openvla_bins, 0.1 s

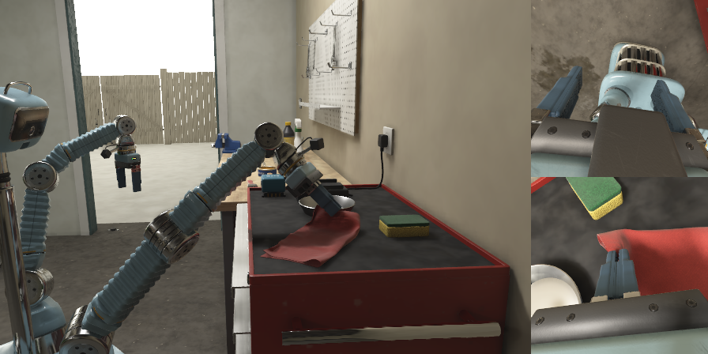R 158 73 950, 68 72 -14, -38 19 -90, 3. L -498 34 1496, 1 98 20, 74 12 -66, 94. Camera 1274, -2 -98 -20

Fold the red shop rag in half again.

123 120 119 126 129 124 0 128 128 128 128 128 128 255
